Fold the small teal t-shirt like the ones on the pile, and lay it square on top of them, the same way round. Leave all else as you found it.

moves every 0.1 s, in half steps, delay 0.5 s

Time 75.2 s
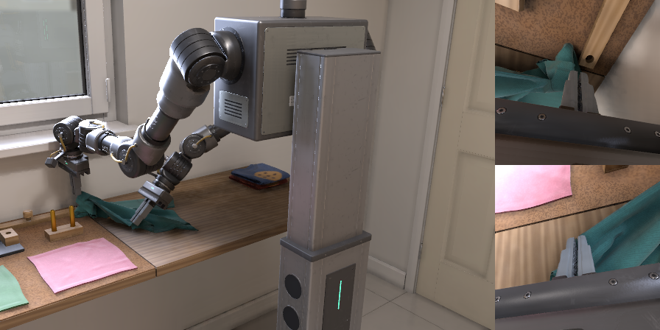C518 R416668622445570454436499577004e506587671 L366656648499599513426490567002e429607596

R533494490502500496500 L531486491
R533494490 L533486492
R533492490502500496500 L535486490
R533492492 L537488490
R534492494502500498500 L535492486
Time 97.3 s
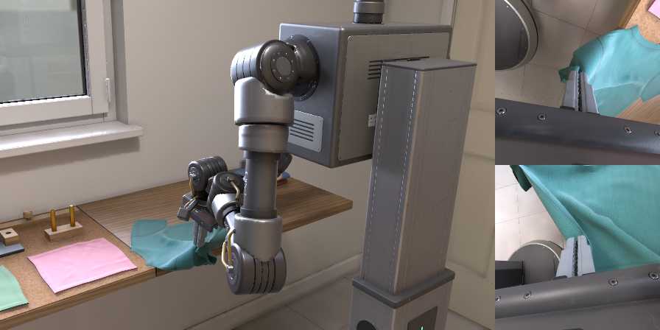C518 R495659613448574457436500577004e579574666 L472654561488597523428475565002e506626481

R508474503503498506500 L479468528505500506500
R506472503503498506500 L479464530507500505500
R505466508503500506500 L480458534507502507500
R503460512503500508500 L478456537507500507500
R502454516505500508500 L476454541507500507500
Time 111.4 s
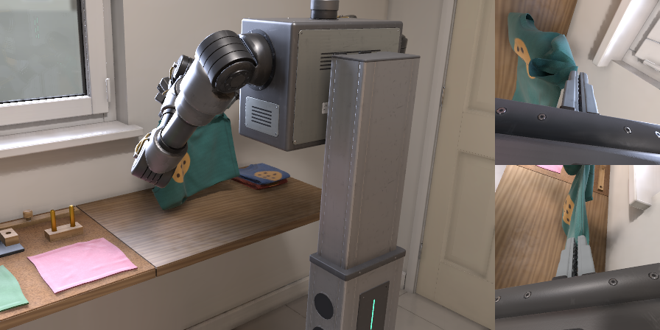C518 R477596693438567459423458548004e580528705 L435594657456574550442434547001e442605575

R530548463505488489500 L532552462493498491500
R534550462505490489500 L530552463495498492500
R536550464505490489500e492508499 L532550462495498492500
R536550462505488489500e488510501 L536548460495498492500
R534548462505488489500e484508500 L538546458495498490500
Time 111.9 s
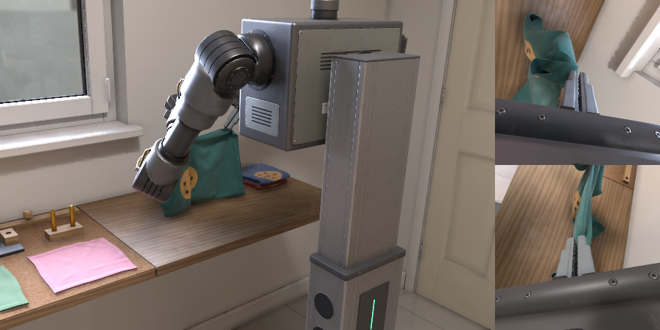C518 R484609684448574457416463539004e579531705 L443607648461579547437440549001e445611566

R534548462505488489500e486514498 L536546458495498490500
R534548462505490489500e484512498 L532548460493498491500
R534548460505490489500 L534548462493498493500
R534546462505490489500 L536546462495498492500
R534544464505488489500 L538544460495498492500
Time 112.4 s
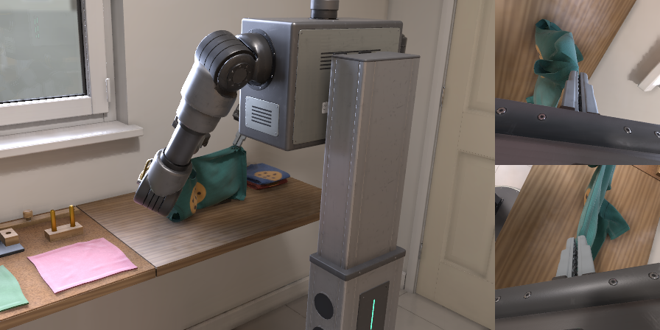C518 R493621675459580456409469529004e577533705 L452619638465584542432446550001e448616556

R537544466505488489500 L538542458495498490500
R536546464505490489500 L538544458495498492500
R536548464505490491500 L540546458495498492500
R535548466503490492500 L538544460495498492500
R533546466503490492500 L536540462495498492500
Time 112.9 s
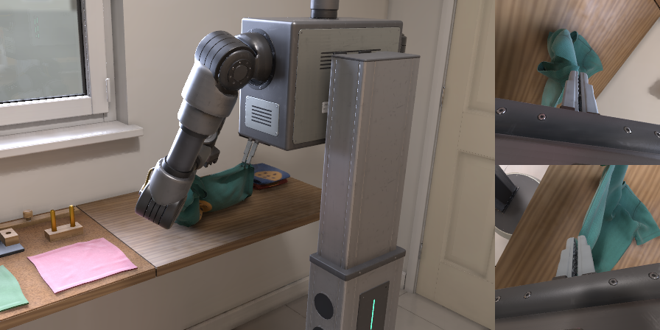C518 R501633665470585456405476520004e574537705 L460631628470588538428453551001e451620545

R531544467505490489500e485538492 L536540460495498492500
R531542467505490491500 L536540460495498492500
R531538467505490491500 L534540462495498492500
R533536470503492492500 L531538467495498492500
R531536471503492492500 L529538469495500492500
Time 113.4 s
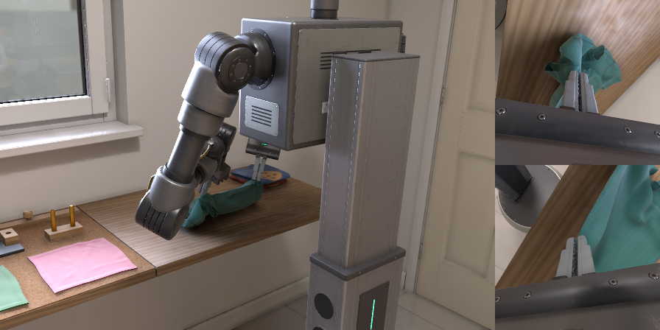C518 R510645657481588457402483510004e570543703 L469642618475591534424460551001e453622535

R531538471503492492500e491532491 L527534469495500492500
R529536471505492491500e495542488 L527532469495498494500
R527534473505492493500 L527530469495498494500
R525530475503492494500 L527530469497498494500
R524528475503492494500 L529528469497498494500e488494485
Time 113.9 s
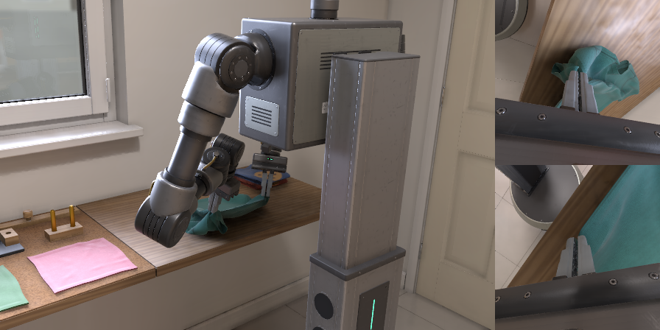C518 R518655649491591459400491502004e566551701 L478652609480593530421467552001e455622527

R522528476503494494500 L527526471497498494500e468488499
R518526478503494494500e491528487 L522522476497500494500e465488510
R511518487 L514514482498500496500e479492506
Le494498503
hold
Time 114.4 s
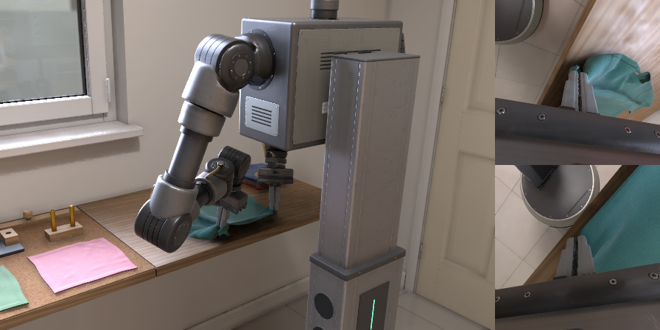C518 R525663642499592461400497495004e564560698 L484660601485595527419473552001e456622520

L502500500
hold
hold
hold
L500510502500500500531
